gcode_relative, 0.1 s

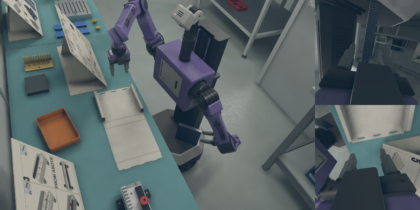R 418 -55 969, 0 0 -100, 98 -20 0, 61. L -89 210 365, 58 -76 -31, 80 61 0, 60. Base. Camera 848 800 1820, -42 -51 -75, -83 54 10

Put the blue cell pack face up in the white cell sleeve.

T2 G91 G1 X5.8 Y-7.0 Z-3.1 A0.0 B0.0 C0.0 S57.7
